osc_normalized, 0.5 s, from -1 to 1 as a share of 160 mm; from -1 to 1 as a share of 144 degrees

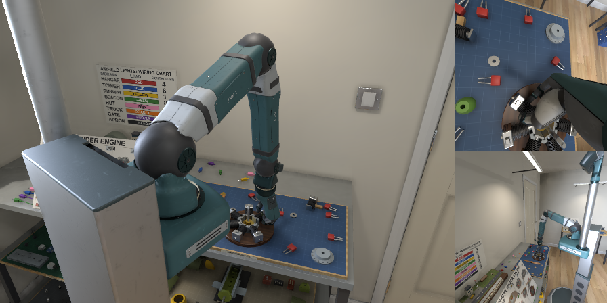R 493 74 49, 19 58 -79, -20 -77 -61, 16, tips 16 26 124, 16 67 125, 7 45 63. Base. Camera -278 -458 794, 66 59 -47, 66 -75 -1

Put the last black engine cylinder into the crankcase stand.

[-0.001, -0.002, 0.064, 0.000, 0.000, 0.002, 0.61, -0.007, -0.013, 0.003, -0.004, 0.020, 0.004, 0.000, -0.006, 0.067, 0.000, 0.000, 0.000]
